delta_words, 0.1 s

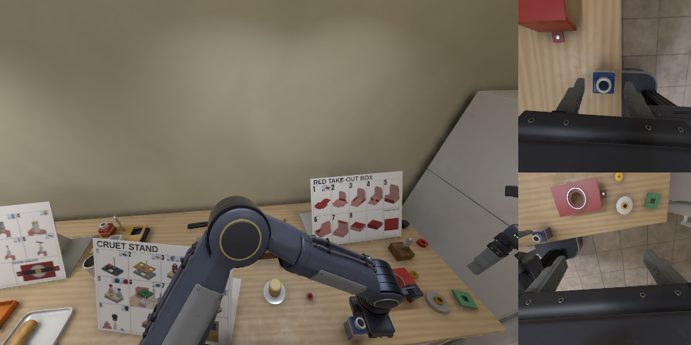R 530 405 201, 0 100 0, 100 0 1, 110. L 291 617 168, 24 97 0, -3 0 -100, 56. Base. Camera 744, 0 60 80, 100 0 0

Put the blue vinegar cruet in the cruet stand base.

R right 0 L left 2 down 16 tipaway 0 B500500500
